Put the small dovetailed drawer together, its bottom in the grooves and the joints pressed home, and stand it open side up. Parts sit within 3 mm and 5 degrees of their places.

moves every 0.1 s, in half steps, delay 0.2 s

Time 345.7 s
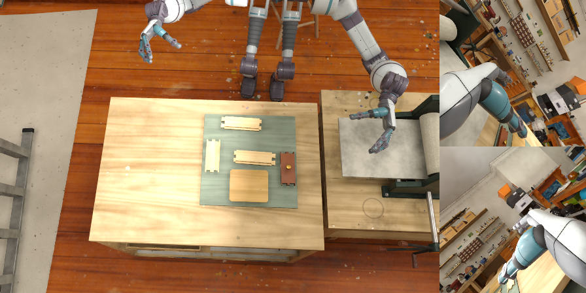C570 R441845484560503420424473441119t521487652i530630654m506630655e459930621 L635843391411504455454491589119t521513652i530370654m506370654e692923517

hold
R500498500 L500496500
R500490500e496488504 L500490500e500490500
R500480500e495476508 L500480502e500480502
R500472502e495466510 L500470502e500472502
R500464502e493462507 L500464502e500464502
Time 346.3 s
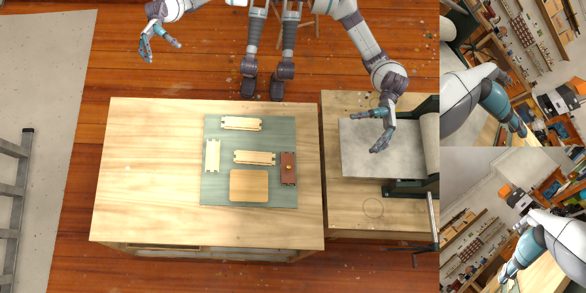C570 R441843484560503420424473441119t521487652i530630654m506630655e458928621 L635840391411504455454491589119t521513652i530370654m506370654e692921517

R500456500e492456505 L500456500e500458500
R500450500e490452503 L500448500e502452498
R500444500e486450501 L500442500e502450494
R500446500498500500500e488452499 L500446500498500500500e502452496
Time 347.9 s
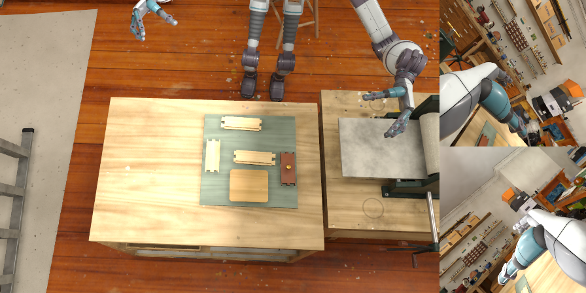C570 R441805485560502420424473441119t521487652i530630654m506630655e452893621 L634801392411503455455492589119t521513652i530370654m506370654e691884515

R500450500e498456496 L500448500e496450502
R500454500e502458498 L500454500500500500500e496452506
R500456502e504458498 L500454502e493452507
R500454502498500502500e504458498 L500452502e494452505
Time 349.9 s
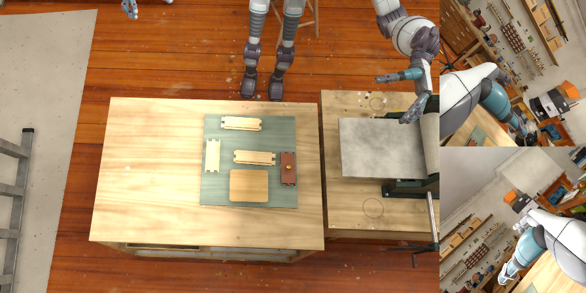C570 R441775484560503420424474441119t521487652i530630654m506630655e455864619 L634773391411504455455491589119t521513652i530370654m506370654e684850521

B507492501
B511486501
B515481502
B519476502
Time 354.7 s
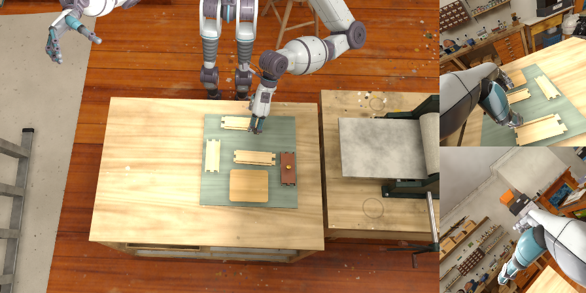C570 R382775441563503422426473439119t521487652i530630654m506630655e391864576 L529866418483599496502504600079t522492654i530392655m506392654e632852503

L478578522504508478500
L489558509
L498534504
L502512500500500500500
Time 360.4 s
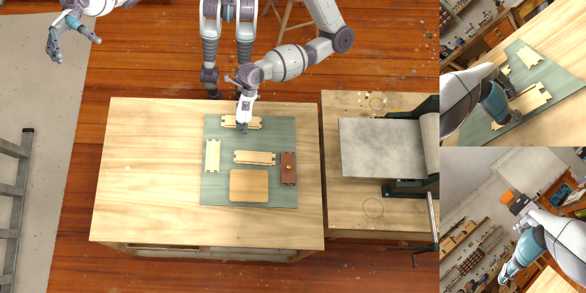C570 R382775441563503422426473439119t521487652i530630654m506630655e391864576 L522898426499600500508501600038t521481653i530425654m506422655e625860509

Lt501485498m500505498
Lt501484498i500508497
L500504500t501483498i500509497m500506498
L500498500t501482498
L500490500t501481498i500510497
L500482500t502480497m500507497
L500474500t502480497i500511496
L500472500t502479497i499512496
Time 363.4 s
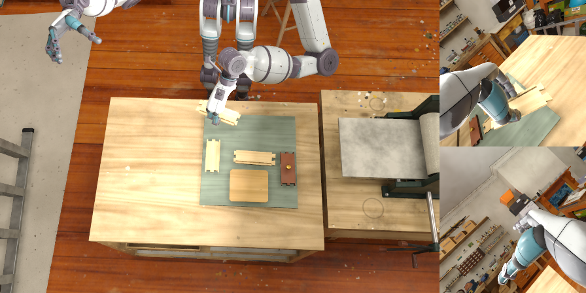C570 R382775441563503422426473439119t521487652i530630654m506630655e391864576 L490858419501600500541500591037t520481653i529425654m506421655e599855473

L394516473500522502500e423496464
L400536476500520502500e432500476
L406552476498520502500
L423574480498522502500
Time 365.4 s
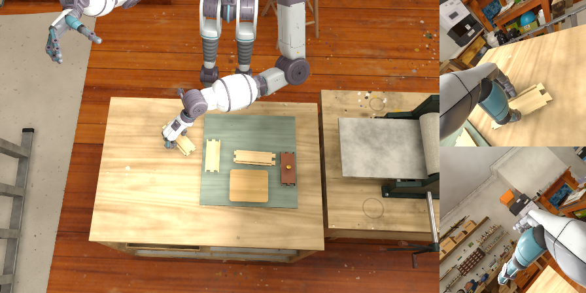C570 R383775441563503422426473439119t521487652i530630654m506630655e391864576 L450900409500600500574500567037t520481653i529426654m506421655e575859470

hold
Lt503474495i500513495m500509496
Lt502482497i501503498m500500498
Lt501497500i501484502m500488500
Lt501507500i501477502m500481500
Lt501511500i500473501m500475500
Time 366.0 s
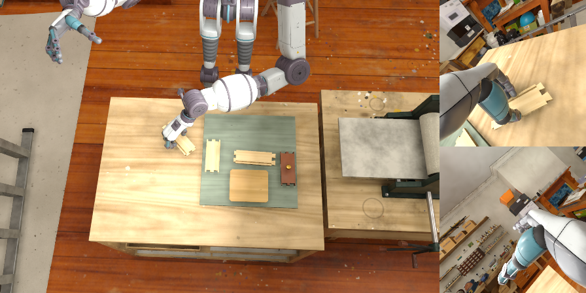C570 R383775441563503422426473439119t521487652i530630654m506630655e391864576 L450900409500600500575500567038t520479653i530423654m506418654e575859470

Lt501514500i500476499m500483500
Lt501512500i500489499
Lt501507500i500497500
Lt500501500
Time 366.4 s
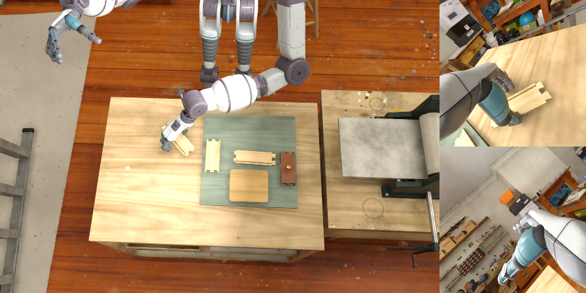C570 R382775441563503422426474439119t521487652i530630654m506630655e391864576 L449901409500600500575500566077t521491653i530393654m506395654e575860470

Lt500497500
L500500500t500496500
L500492500
L500484500t500498500
L500472500
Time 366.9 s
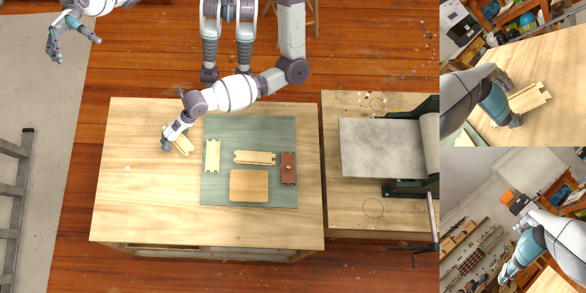C570 R382775441563503422426473439119t521487652i530630654m506630655e391864576 L450901409500600500575500566076t522491653i530394655m506394654e575860470

L500462500
L500452500
L500450500
L500466500
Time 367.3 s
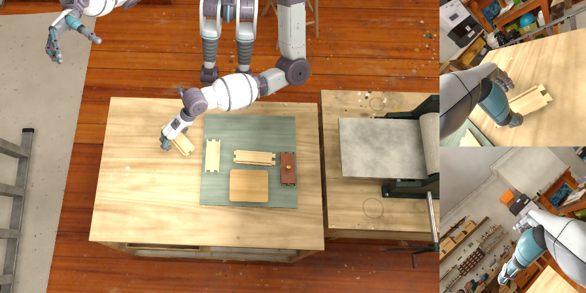C570 R382775441563503422426473439119t521487652i530630654m506630655e391864576 L450894409500600500575500566075t522490653i530394655m506394654e575858468

hold
hold
hold
R510508497506498498500t500501501i500499501m500498500 L506488497498500498500
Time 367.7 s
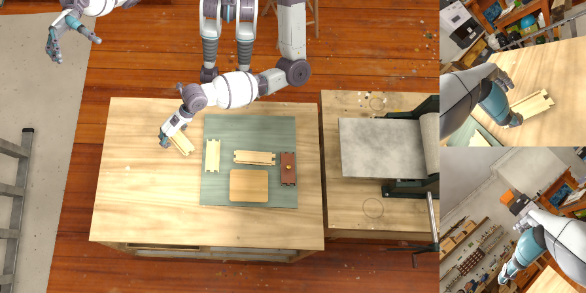C570 R382775441563503422426473439119t521487652i530630654m506630655e391864576 L450889409500600500575500566075t522490653i530394655m506394654e575857467

R523520492512498497500t500505501i500495501m500495500 L517478493496500498500
R541536483522496496500t500508501i500492501m500492500 L545472484490500495500
R556550476532496497500t500511501i500491500m500490500 L574474474485502491500
R566556475537494495500t500512501i500495499m500489500 L597478466481502488500e581474495
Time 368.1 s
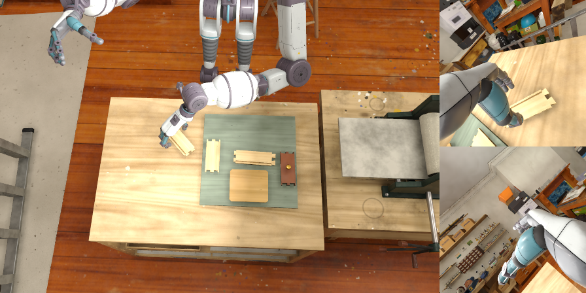C570 R385778440564506423426478436117t521489652i530624655m506627654e390863577 L452885408501600498575501566075t522490653i530394655m506394654e578855466

R566558473537494495500i500497498m500489500 L603486462481502488500
R566560473539494495500t500504499i500496499m500489500 L605492462481504488500
R564560473539494495500t500501498i500493499m500495500 L603492464479504488500
R564560473539492495500i500496500m500496500 L605492462479502488500
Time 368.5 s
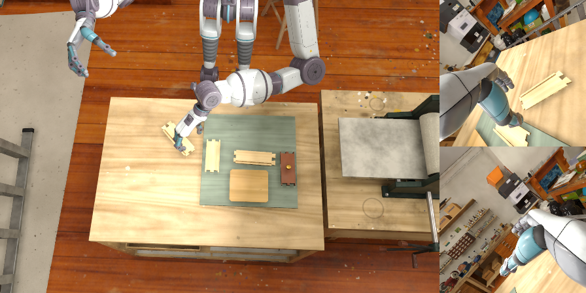C570 R399791435568522430428499430092t522503655i530616655m506614654e384859574 L472881400508598484576504565075t522490653i530394655m506394654e595850466

R564560473539492495500t500503500i500496500 L605494462479502488500
R564558473539494495500t500504500i500497500 L606494460479502488500e583466519
R566560473539494495500t500504500 L605496462479504488500
R567560471539492495500m500498500 L605496462479504488500
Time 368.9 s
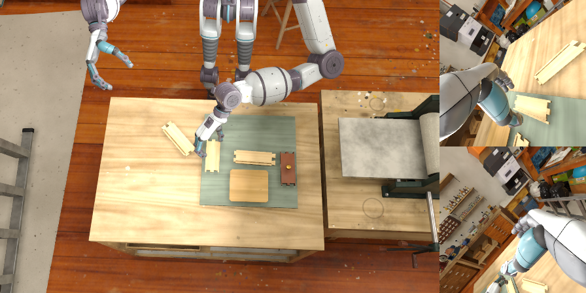C570 R413804429573536442432522430085t522504653i530610655m506608654e375854565 L495879391516593468578508562075t522490653i530394655m506394654e613845470

R565560471539492495500t500512500i500492500m500495500 L605496462479502486500
R563560471539494495500t500501500i501500500m500501500 L605496464479502486500
R564560473536494497500i500502500m500502500e495490415 L605496462479502488500
R566558473532500505500i500504500e505496410 L605496462479504488500
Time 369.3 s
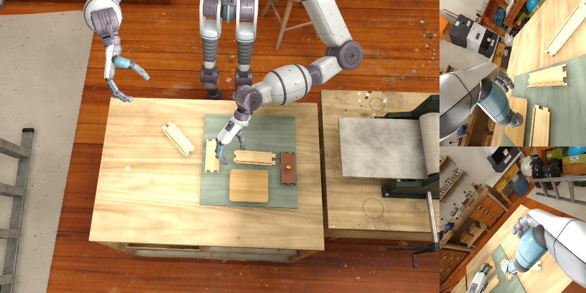C570 R428817424577546457437544435073t522512654i530604655m506605654e369849550 L517878382523585453580510559075t522490653i530394655m506394654e629838476

R568558473529506514500e516498405 L607498463479504488500
R570558476524512522500 L607498463479502488500
R572558476522514528500 L605496462479502488500
R572562476522516530500 L601500466481504488500e547468536
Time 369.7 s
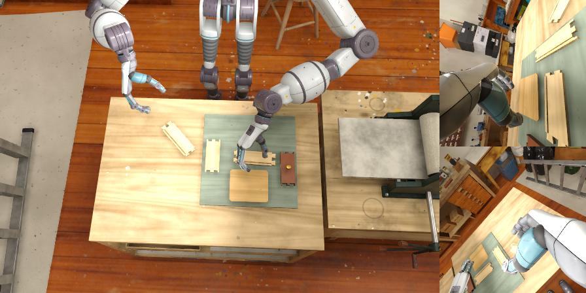C570 R441831418574558467434554448079t521508653i530607655m506608654e372849531 L539877374529575440582513555075t522490653i530394655m506394654e642830484

R572558474522516530500e545496385 L591496467481504490500e542470531
R574558474522516530500e528468382 L566496475487502493500
R570558474522514528500e520450381 L539502487492500495500
R558550477518512524500e523452395 L517498493
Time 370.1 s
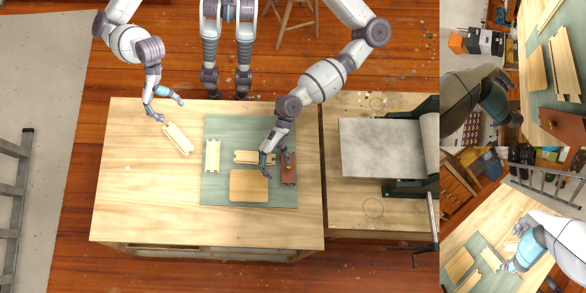C570 R456844413557577470419546465080t521508653i530607655m506608654e381848508 L560876366533564430584514552075t522490653i530394655m506394654e650825490

R548546482516510519500e523456410 L504502498
R545540484515510517500e515438409
R548538482515510517500e510414400
R548540482514510519500e518402397
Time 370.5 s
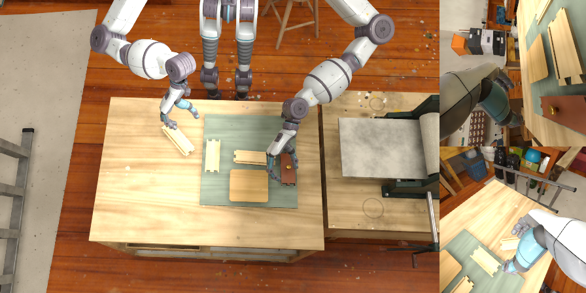C570 R467855409540588476409535478080t521508653i530607655m506608654e384837487 L563876364534562429584514552075t522490653i530394655m506394654e651825491

R550546482516510519500e534406398
R558552479518512522500e561410393
R564560475520514524500e589416391
R566566475522514528500e611428399
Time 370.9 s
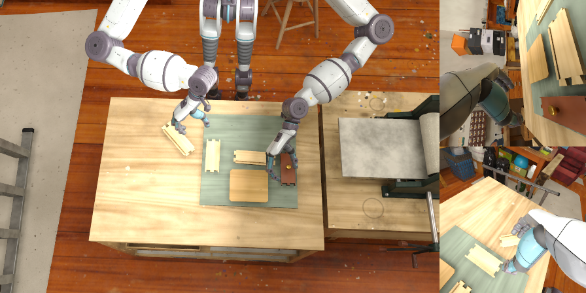C570 R477865405525595483403524489080t521508653i530607655m506608654e392818465 L563876364534561429584514552075t522490653i530394655m506394654e651824491

R560568477522514526500e621446416
R546568482518512522500e605460438
R529564488513508515500e582470459
R512548495505504508500e548480478
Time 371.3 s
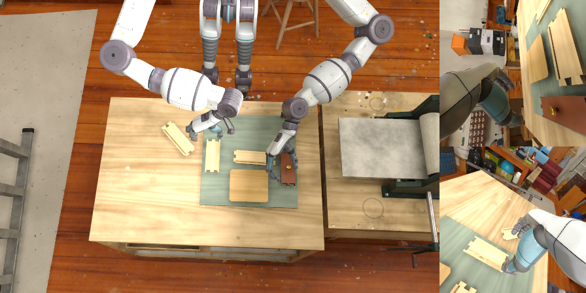C570 R489880401505600496400505502080t521508653i530607655m506608654e415806447 L563876364534562429584514552075t522490653i530394655m506394654e651825491

R504530498e521486490
hold
hold
hold
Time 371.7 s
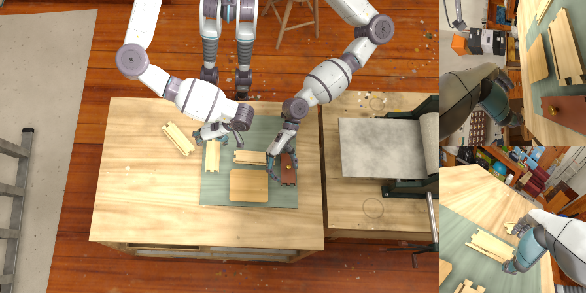C570 R491889399499600500400499505080t521508653i530607655m506608654e422802444 L563875364534561429584514552075t522490653i530394655m506394654e651824491

hold
hold
R497524508
R497546512502498500500
R497550510
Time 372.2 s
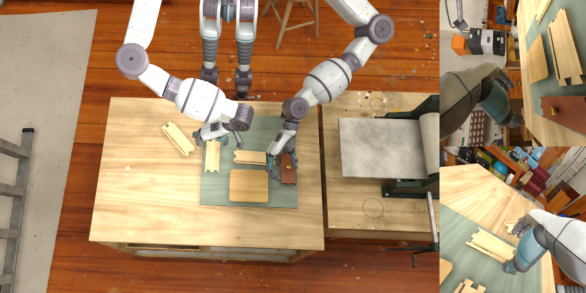C570 R491889400500600500400500505080t522508653i530607655m506608654e422803444 L563876364534562429584514552075t522490653i530394655m506394654e651824491

R500532500
R500522500e504504502
R500518502
R500512500
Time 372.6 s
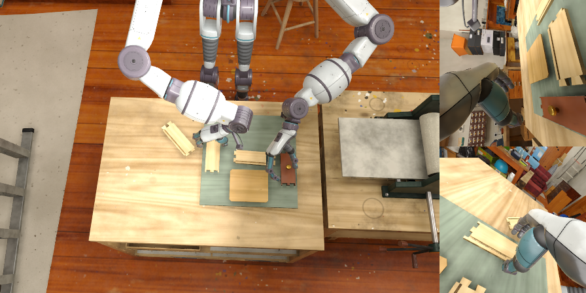C570 R491898401500600501400500504080t521508653i530607655m506608654e423807445 L563875364534562429584514552075t522490653i530394655m506394654e651824491

R498512500
hold
R498506500
hold
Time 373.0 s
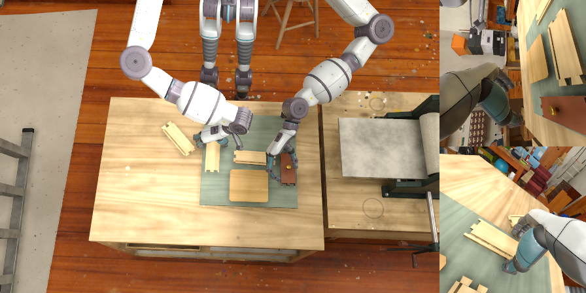C570 R491900401500600501400500504080t521508653i530607655m506608654e423808446 L563875364534562429584514552075t522490653i530394655m506394654e651824491

hold
R500502500t500504500i500496500m500497500
R500500500t500505500i500495500m500495500
R500498500500500502500i500495500m500495500
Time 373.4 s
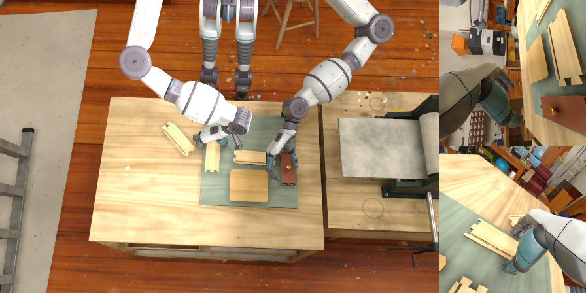C570 R491901401501600500400501504080t521508653i530607655m506608654e423808446 L563876364534562429584514552075t522490653i530394655m506394654e651824491

Rt500505500i500495500m500495500
Rt500504500i500495500m500495500
Rt500504500i500495500m500495500
Rt500504500i500495500m500501500
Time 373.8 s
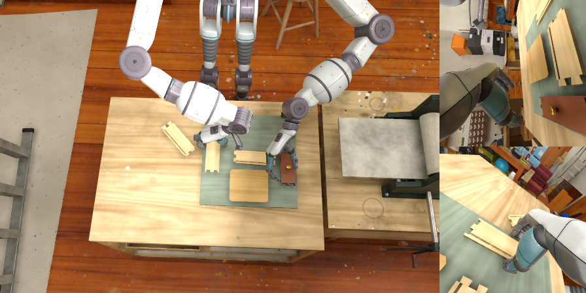C570 R491900401500600500400500504069t521512653i530601655m506603655e423808446 L563876364534562429584514552075t522490653i530394655m506394654e651824491

Rt500504500i500495500m500503500
R500498498t500504500i500501500m500503500
Rt500504500i500502500
Rt500504500
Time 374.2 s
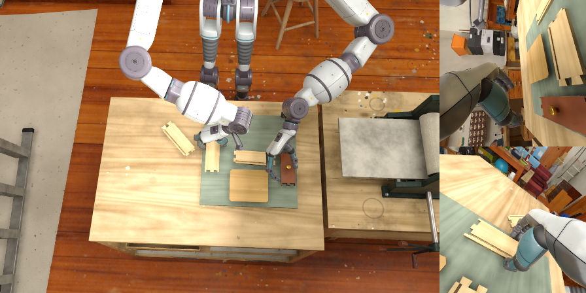C570 R491900401500600500400500504062t521516653i530595655m506602655e423808446 L563875364534562429584514552075t522490653i530394655m506394654e651824491

Rt500504500
R500498502t500504500
Rt500504500
R500498500t500502500i500497500m500498500
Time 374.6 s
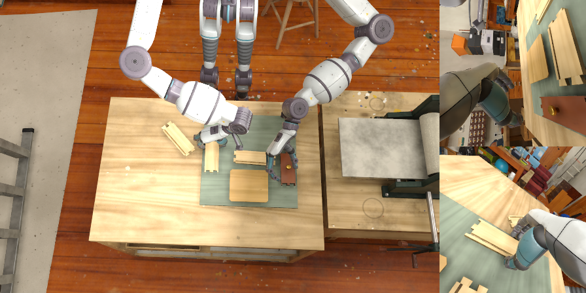C570 R491900401500600500400500504059t521521653i530598655m506602655e423808446 L563876364534562429584514552075t522490653i530394655m506394654e651824491

Rt500504500i500495500m500497500
hold
Rt500505499m500497499
Rt500505499i500495499
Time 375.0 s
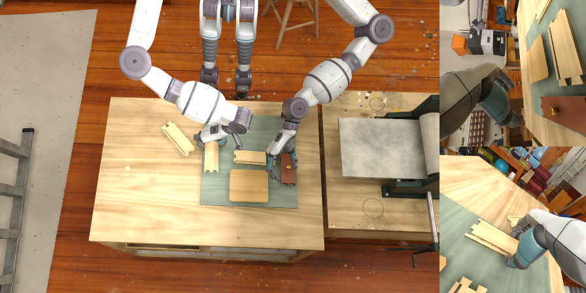C570 R491900401500600500400500504054t521523653i530596655m506600655e423808446 L563876364534562429584514552075t522490653i530394655m506394654e651824491

Rm500498500
hold
Rt500504500
Ri500496500m500499500
Rt500504500m500498500
Rt500506499i500495500
Rt501507499i500494500m500497500
Rt500504500i500496500m500498500
Rt500503500i500496500
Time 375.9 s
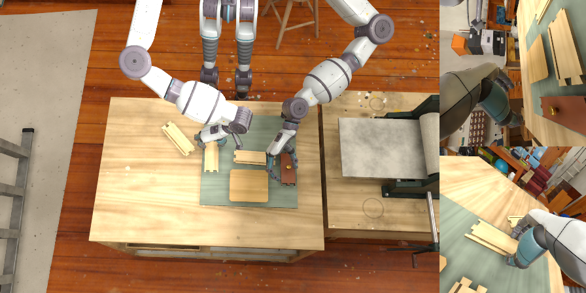C570 R491899401500600500400500504046t521528653i530592654m506596654e423807446 L563876364534562429584514552075t522490653i530394655m506394654e651824491

Rt500503500i500495500m500498500
Rt500505499i500495499
Rt501506499i500494499m500497500
Rt501507499i500493499m500497500
Rt501507499m500497499
Rt501508498i500493499m500496499
Rt501509498
Rt501510498i500492499
R500502500t501511498m500496499
R500498500t501512497i500491498
R502492500t501513497i500491498m500495499
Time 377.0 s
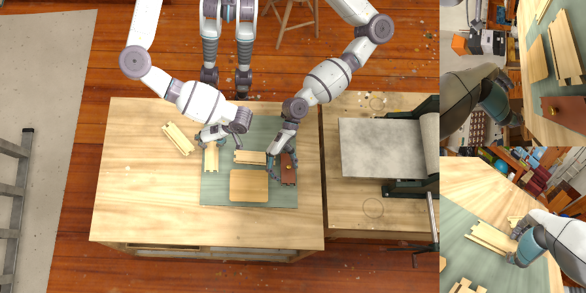C570 R491899401500600500400500504039t521532653i530588655m506593654e423807446 L563876364534562429584514552075t522490653i530394655m506394654e651824491

R502482500
R500474500t502515497i500490498
R500472500
R500482500t502517496i500489498m500494499
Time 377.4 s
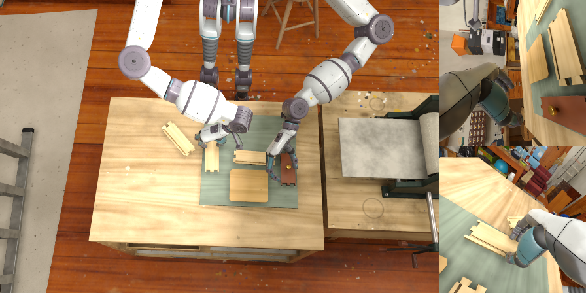C570 R491896401500600500400500504039t521531653i530588655m506593654e422806445 L563875364534562429584514552075t522490653i530394655m506394654e651824491

Rt502518495i500488497
hold
Rt502520495i499487497m500493498
R500498500
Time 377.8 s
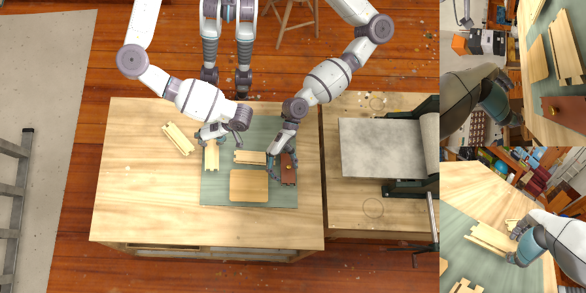C570 R491893401500600500400500504038t521532653i530588655m506593655e421805445 L563876364534562429584514552075t522490653i530394655m506394654e651824491

R500488500500500498500t502521494i499486496e496488496
R498476500502502496500t503522494i500485496m500492498e490480495
R496468498509506489500t503523493e478468496
R492466497516510479500e468462497
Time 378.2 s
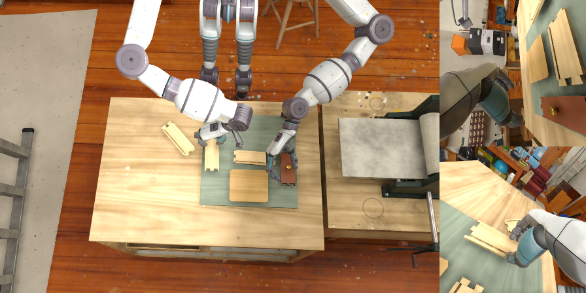C570 R491891401501600501400501504038t521531653i530587655m506593654e420803444 L563875364534562429584514552075t522490653i530394655m506394654e651824491

R488470497518514473500e457474507
R486476497521516470500e453494516
R484482497523516468500e450508520
R482484497523516468500e452512522
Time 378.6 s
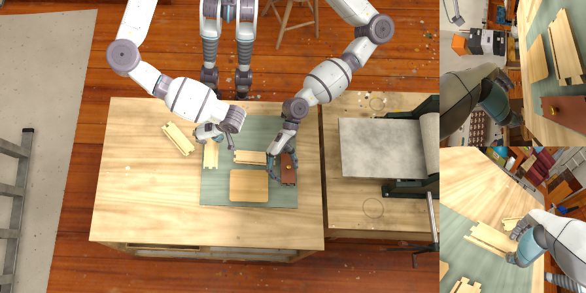C570 R490884401519597512403517514038t521531653i530587655m506593654e412798446 L563875364534562429584514552075t522490653i530394655m506394654e651824491

R482484497521516470500
R482480497519518469500 L498498500
R482484501519520469500 L486502501498500504500
R482488501519522469500 L466506499497500508500
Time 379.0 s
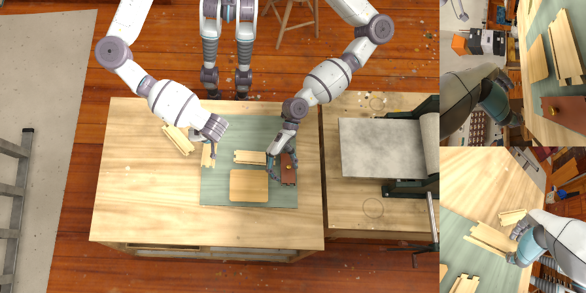C570 R487880401542588522411535530038t521531653i530587655m506593654e403800451 L563875364533562429584514552075t522490653i530394655m506394654e651824491

R480486498517522469500 L434506499497502514500
R480486498517522469500 L406508498497502518500
R480486500517522469500 L390512499496502520500
R480486502516524471500 L388512499496504522500e433566486
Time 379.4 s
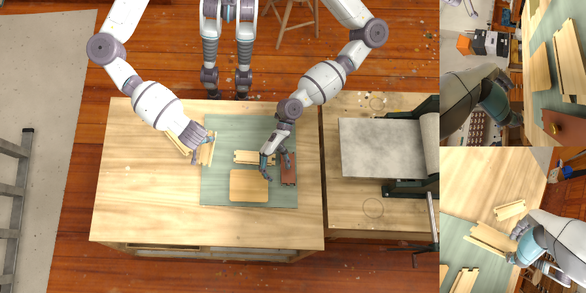C570 R485877401563574524426548548038t521531653i530587655m506593654e394805457 L550877364527563427583523551075t522490653i530394655m506394654e644833490

R482486503514526471500 L390512499494508522500e433560488
R484488503514526471500 L390514499494508520500e430560492
R482488505514526471500 L390512499494510520500e426558494
R482488505512526473500 L388512499494512520500e426554494
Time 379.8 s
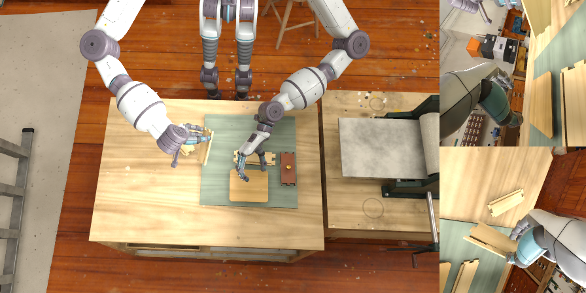C570 R482873401581556517448555565038t521531653i530587655m506593655e387810465 L526879364514564425581536547075t522490653i530394655m506394654e629846487

R482488503512528473500 L390512499495514518500
R484490505512530475500 L390516499497514518500
R484486505512530475500 L396512498497516516500
R483486507512530475500e462516551 L406510498497516514500
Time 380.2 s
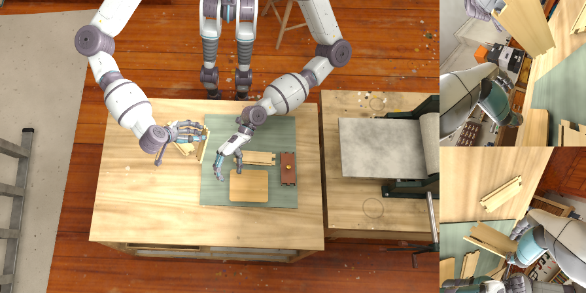C570 R479870402592539504473556578038t521532653i530587655m506593655e379815474 L502882364499563423579548538075t522490653i530394655m506394654e614856486

R483488509512530475500 L432508498497512510500
R485488507512530477500 L460506501
R485488507512532479500 L484502501500504502500
R485488507510534479500 L496500502500502502500
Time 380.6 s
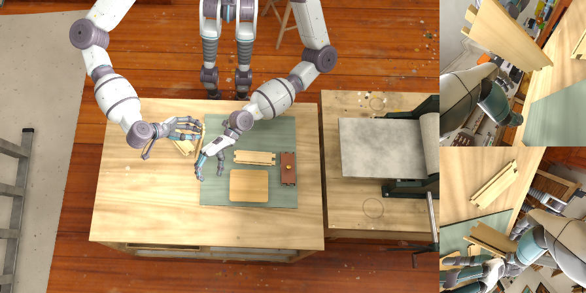C570 R476866402596523485501551586038t521532653i530587655m506593655e372819485 L486884363488562422578554531075t522490653i530394655m506394654e603860484

R485488507510534479500
R485490509510534479500
R483488509512534481500
R483490509511534483500
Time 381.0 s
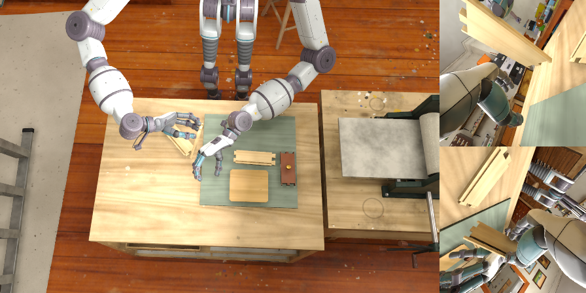C570 R473863402592511463529542586038t521532653i530587655m506593655e365822498 L486884364487562422578555530075t522490653i530394655m506394654e603861484

R485496507509534483500
R487504507509536483500
R491514507511536485500
R495522508509532487500
